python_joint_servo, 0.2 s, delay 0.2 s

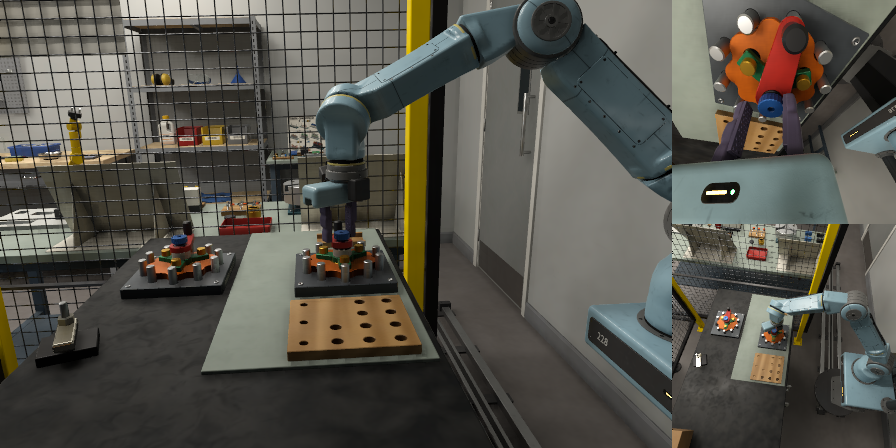R joints 22 38 18 82 -33 73 -145, 624 -111 82, 0 0 -100, -84 -54 0, 38. Torso joints 587. Base. Camera 683 694 318, -5 -96 -27, -100 6 -3
arm.servo_j([0.382, 0.658, 0.310, 1.438, -0.570, 1.271, -2.526])
arm.gripper.move(0.038)
torso.move(0.587)
base.move(0.000, 0.000, 0.000)

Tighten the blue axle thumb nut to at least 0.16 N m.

arm.servo_j([0.380, 0.661, 0.309, 1.433, -0.571, 1.274, -2.526])
arm.gripper.move(0.001)
